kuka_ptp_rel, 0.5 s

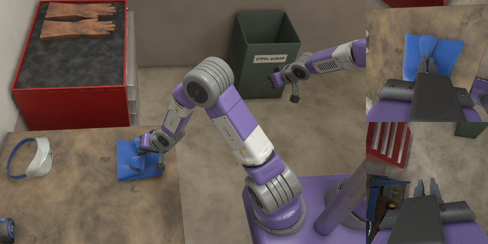R joints -39 39 -21 109 -28 11 25, 528 18 1075, 50 19 -85, 36 -93 0, 18. L joints 21 29 -31 126 0 -19 -50, 342 512 951, 36 40 -84, 2 -91 -42, 7. Torso joints 318. Camera -391 485 1974, 64 -10 -76, -10 -99 5

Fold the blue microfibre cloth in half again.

R: PTP_REL {A1 0.08, A2 -0.02, A3 0.05, A4 0.00, A5 0.00, A6 -0.01, A7 -0.04}
L: PTP_REL {A1 3.03, A2 -1.58, A3 2.77, A4 1.06, A5 -5.16, A6 -0.28, A7 -0.60}
L: GRIP(5.2)
